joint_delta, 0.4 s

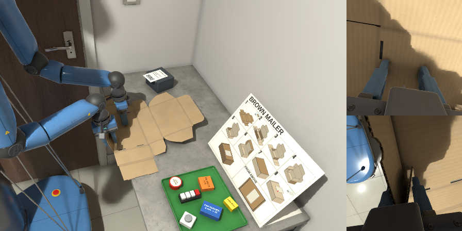R joints -30 -6 97 -5 -81 -60, 390 -58 832, 18 0 -98, 98 0 18, 29. L joints -19 7 79 -2 -80 18, 479 87 816, 11 0 -99, -2 -100 0, 56. Torso joints 788. Base. Camera 282 -887 1726, 32 68 -66, 93 -35 9

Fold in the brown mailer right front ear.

R503492595502409490510 L501500484500514499501 B500500500
